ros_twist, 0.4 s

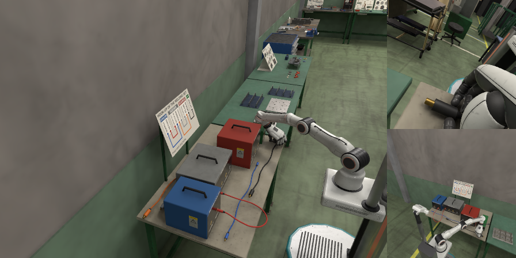R 563 -430 -3, -4 -17 -98, -99 10 2, 12, tips 24 43 154, 25 90 156, 9 62 105, -14 57 94, -31 56 84. Base. Camera 305 1560 1318, 39 -76 -52, -90 -44 -3

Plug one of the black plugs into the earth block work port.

twist: {linear: {x: 0.000, y: 0.000, z: 0.000}, angular: {x: 0.00, y: 0.00, z: 0.00}}
gripper: {position: 0.008}
thumb: {thumb_x: 0.000, thumb_y: 0.001, thumb_z: 0.002}
index: {index_x: 0.002, index_y: -0.004, index_z: 0.001}
middle: {middle_x: 0.000, middle_y: 0.000, middle_z: 0.000}
ring: {ring_x: 0.000, ring_y: 0.000, ring_z: 0.000}
little: {little_x: 0.000, little_y: 0.000, little_z: 0.000}
cmd_vel: {linear: {x: 0.000, y: 0.000}, angular: {z: 0.000}}
